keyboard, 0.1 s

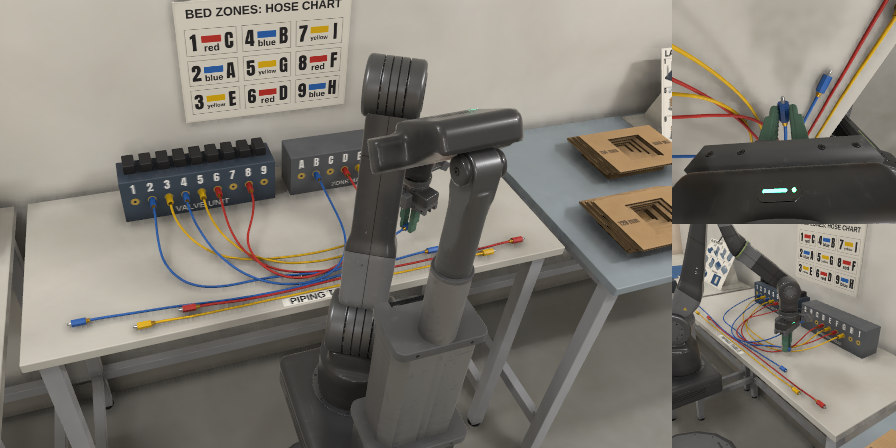R 228 948 1124, 0 100 0, 69 0 -72, 15. Base. Camera 1006, 4 65 76, 100 -6 0

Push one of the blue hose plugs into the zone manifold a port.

> a14 r13 w5 q5 x15
